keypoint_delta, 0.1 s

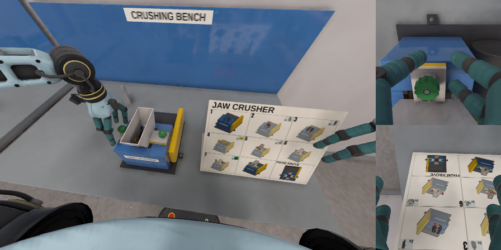R 387 271 124, 0 100 0, -100 0 9, 112, tips 19 -66 131, 19 66 131, -19 66 131, -19 -66 131. L -254 362 276, 0 100 1, 13 -1 99, 24, tips 19 20 131, 19 -20 131, -19 -72 127, -19 20 131. Camera 542, 0 79 61, 100 0 0

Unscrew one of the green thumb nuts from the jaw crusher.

R500500500t500500500i500500500m500500500r500500500 L499500493499500499500500499t500500500i500500500m500500500r500500500
